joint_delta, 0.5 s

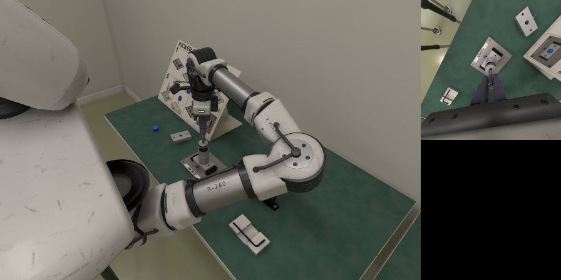R joints 35 111 -70 121 -62 96 -53, 555 195 177, 0 0 -100, 58 81 0, 11. Torso joints 578. Base. Camera 231 -327 669, 42 62 -66, 83 -55 1

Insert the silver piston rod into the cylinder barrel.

R501496494507494494502489 B500500500
